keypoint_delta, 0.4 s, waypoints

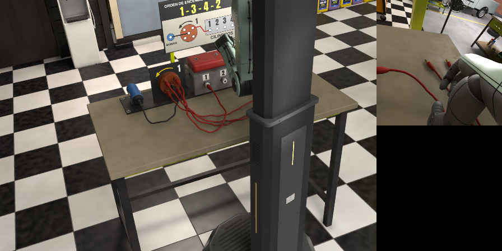R 224 981 1819, 3 98 22, 94 5 -33, 16, tips 22 32 128, 23 81 130, 8 52 90, -14 48 79. Base. Camera 1074, -5 55 83, 100 9 0

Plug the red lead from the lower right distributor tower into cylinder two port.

R612525488546498514537495482t500499500i501501501m500500500r500500500 B500500500
